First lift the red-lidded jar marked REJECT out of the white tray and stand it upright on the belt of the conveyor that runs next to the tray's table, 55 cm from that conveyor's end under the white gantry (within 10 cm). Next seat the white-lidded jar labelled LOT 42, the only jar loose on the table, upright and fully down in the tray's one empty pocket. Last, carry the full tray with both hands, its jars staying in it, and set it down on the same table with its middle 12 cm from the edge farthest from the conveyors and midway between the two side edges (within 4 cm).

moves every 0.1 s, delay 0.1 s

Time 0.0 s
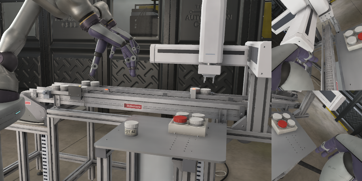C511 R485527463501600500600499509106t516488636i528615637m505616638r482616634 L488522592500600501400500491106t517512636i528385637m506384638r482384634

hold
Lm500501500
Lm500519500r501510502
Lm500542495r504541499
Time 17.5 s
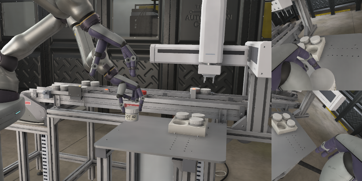C511 R485527463501600500600499509106t516488636i528615637m506616638r482616634 L499571519512594469404504473024t516483637i525417638m506468578r489472570

L514494504
L527490507500499500500
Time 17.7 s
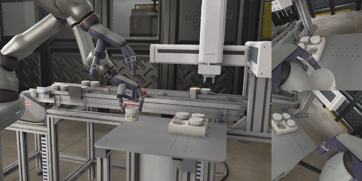C511 R485527463501600500600499509106t516488636i528615637m506616638r482616634 L500571519512594469404504473024t516483637i525418638m505468578r489472570

L538492510500496500500
L545495512500493500500
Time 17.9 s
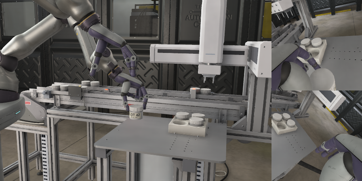C511 R485526463501600500600499509106t516488636i528615637m506616638r482616634 L507568521512594470404503472024t515483637i525418638m506468578r489472570

L548498512500491500500
L549498512500490499500
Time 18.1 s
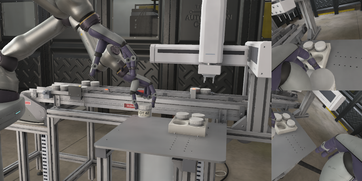C511 R485526463501600500600499509106t516488636i528615637m506616638r482616634 L515568523513594470405503468023t515483637i525418638m506468578r489472570

L549499512501490499500
L548500512501490499500
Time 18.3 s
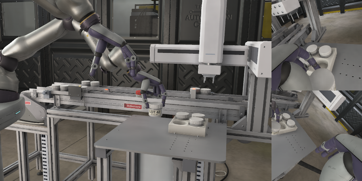C511 R485526463501600500600499509106t516488636i528615637m506616638r482616634 L526567526515594471408502461023t515483637i525418638m506468578r489472570

L541502510501492499500
L535503509501495499500
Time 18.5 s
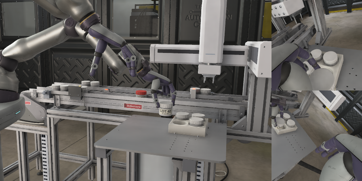C511 R485526463501600500600499509106t516488636i528615637m506616638r482616634 L536567529517594472411502455023t515483637i525418638m506468578r489472570

L529507507
L519514504
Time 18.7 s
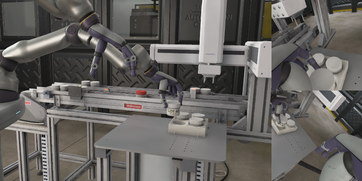C511 R485526463501600500600499509106t516488636i528615637m506616638r482616634 L545568531518594472413502451023t515483637i525418638m505468578r489472570

L510515502
L505508501
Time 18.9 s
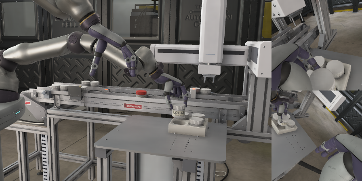C511 R485527463501600500600499509106t516488636i528615637m506616638r482616634 L548572532518595473413503451023t515483637i525418638m505468578r489472570

Lt504481497
hold
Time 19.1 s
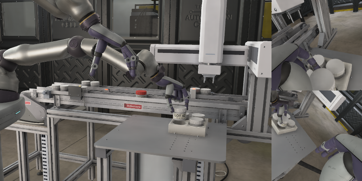C511 R485527463501600500600499509106t516488636i528615637m505616638r482616634 L549573532519595473413503451023t515483637i525418638m505468578r489472570

hold
hold
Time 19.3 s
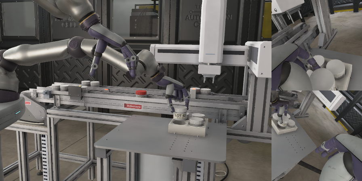C511 R485527463501600500600499509106t516488636i528615637m506616638r482616634 L549573532519595473413503451024t516483637i525418638m506468578r489472570

R505506510506502500500 L500506499
R511512521512504499500 L501513499
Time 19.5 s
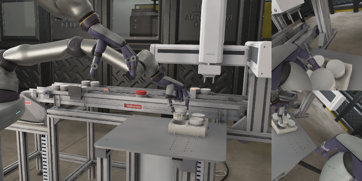C511 R485527464501600501600499509106t516488636i528615637m506616638r482616634 L549573532519595473413504451024t516483637i525418638m506468578r489472570

R514515526515505499500 L501519499
R514515528516506500500 L500519499
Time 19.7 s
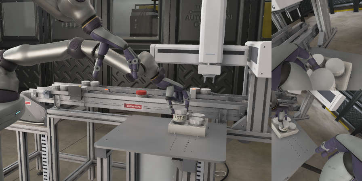C511 R488530470502599512600498505106t516488636i528615637m506616638r482616634 L549577532519595473413503451024t516483637i525418638m505468578r489472570

R514515527516506500500 L500518500
R513514526516506500500 L500514501t503486498i499513497
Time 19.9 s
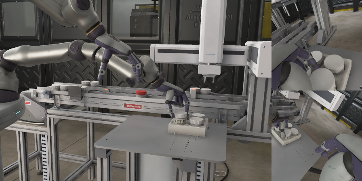C511 R491533477502597524600498500106t516488636i528615637m505616638r482616634 L549581532519595474413503451024t516483637i525418638m505468578r489472570

R513513525517507500500 L501507500t501495500i500505500
R513512524516507500500 Lt500501500i500499500
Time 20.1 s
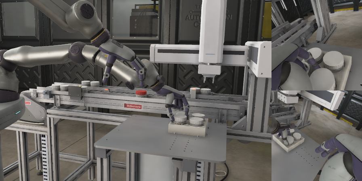C511 R493535481503595532600498497106t516488636i528615637m505616638r482616634 L549583532519595473413503451024t516483637i525417638m506468578r489472570

R512512523516507501500 Lt500501500i500499500
R511511522516507501500 Lt500502500i500499500
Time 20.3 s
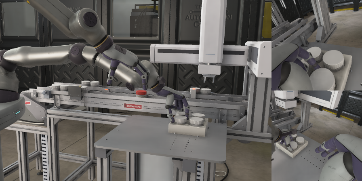C511 R496538487505590543600499491106t516488636i528615637m506616638r482616634 L550584532519595473413503451025t516484637i525416638m505468578r489472570

R511510520516507501500 Lt500502500i500498500
R511510520516507501500 L500498500t500505500i500494500m500500503r500500503
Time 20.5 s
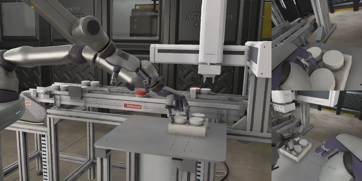C511 R499540492506584554599501486106t516488636i528615637m505616638r482616634 L550584532519595473413503451027t516485637i526415638m505468578r489472570

R511510518516507502500 L500490500t500509500i501489500m500498510r500499510
R510510517516507502500 L500481502t500510500i501489500m500498510r500499510
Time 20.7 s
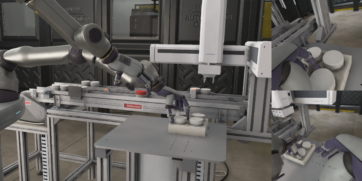C511 R502542499509575565598505480106t516488636i528615637m505616638r482616634 L550583532519595473413503451032t516488637i526411638m505468580r489472572

R509510516516507502500 L502477510500498500500m500497510r500498510
R509509516516507502500 L503480519499496499500m500497509r500498508
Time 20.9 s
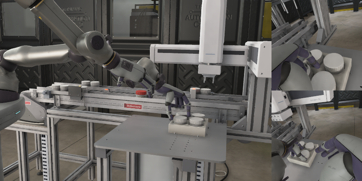C511 R504544502512567573597509476106t516488636i528615637m505616638r482616634 L550578532519595473413504451044t516495637i527403638m506466588r489472580

R510509514516507502500 L505489527499493499500m500498508r500498506
R509509513516507502500 L506497531499491499500i500499500m500499506r500499504
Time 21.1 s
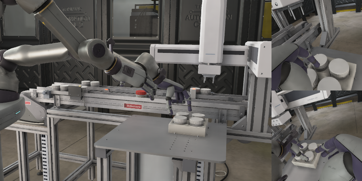C511 R506546505514560579595513473106t516488636i528615637m505616638r482616634 L550575536520594473414504448047t516497637i527402638m505465592r489470584

R509509511516507503500 L505502526499493499500
R508508510516507503500 L504502521500495499500
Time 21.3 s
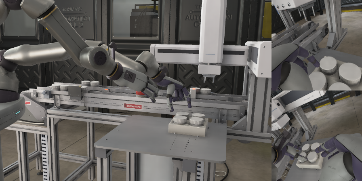C511 R508547508517550585594518470106t516488636i528615637m506616638r482616634 L552574543523594474418504443048t516497637i527402638m506464597r489470587

R508509509516507503500 L502502511
R507510508516508503500 L501500504
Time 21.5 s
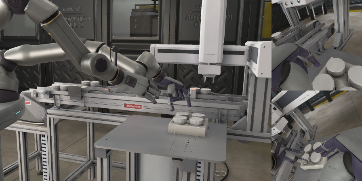C511 R510549511522537590591525468106t516488636i528615637m506616638r482616634 L553575548525594475421505439048t516497637i527401638m505464598r489470588

R506509506515508503500
R506509506516507503500
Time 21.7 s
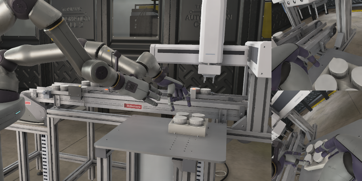C511 R512550513525529592589530466106t516488636i528615637m506616638r482616634 L553575548525594475421505439048t516497637i527401638m506464598r489470588

R506509504516507502500
R506510503515507503500
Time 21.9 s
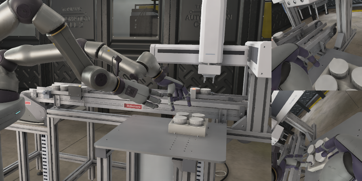C511 R514552514530516594586537466106t516488636i528615637m505616638r482616634 L553574548525594475421505439048t516497637i527401638m505464598r489470588

R505510502515507503500
R505511501516507502500
